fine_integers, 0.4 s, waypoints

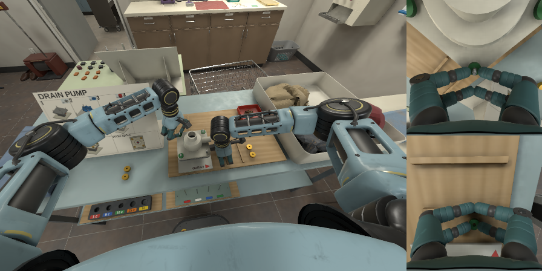R 395 -152 10, 0 -19 -98, -100 0 0, 0, tips 19 -6 108, 19 7 108, -19 13 108, -19 -13 108. L 500 52 91, 0 0 -100, -71 71 0, 9, tips 19 13 108, 19 -12 108, -19 -7 108, -19 6 108. Base. Head -9 54. Camera 125 -11 583, 57 -9 -82, -15 -99 0
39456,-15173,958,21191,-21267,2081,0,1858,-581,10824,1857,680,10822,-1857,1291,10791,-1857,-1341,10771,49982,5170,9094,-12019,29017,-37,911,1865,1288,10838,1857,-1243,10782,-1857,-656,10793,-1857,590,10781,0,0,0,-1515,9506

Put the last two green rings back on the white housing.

39451,-15203,2261,21175,-21258,2091,1,1857,-426,10735,1857,443,10664,-1857,1215,10718,-1857,-1165,10626,50013,5191,9082,-11877,29079,-61,0,1866,1083,10720,1857,-862,10518,-1857,-388,10632,-1857,369,10638,28,3,2,-1518,9503
